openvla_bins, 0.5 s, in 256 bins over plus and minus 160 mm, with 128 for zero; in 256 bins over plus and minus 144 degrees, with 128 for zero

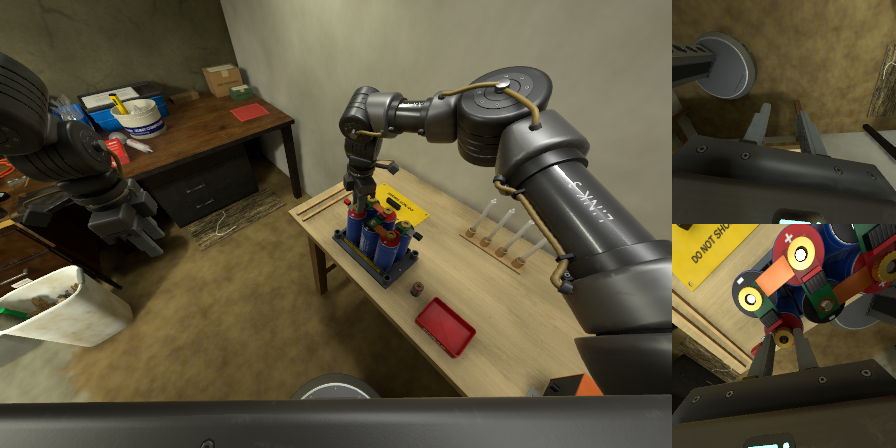R 68 -58 686, 0 65 76, 27 73 -63, 27. L -374 37 464, 0 65 76, -39 -70 60, 37. Base. Camera 675, 0 -65 -76

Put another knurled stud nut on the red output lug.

128 128 129 128 165 171 0 128 128 128 128 128 128 87 128 128 128
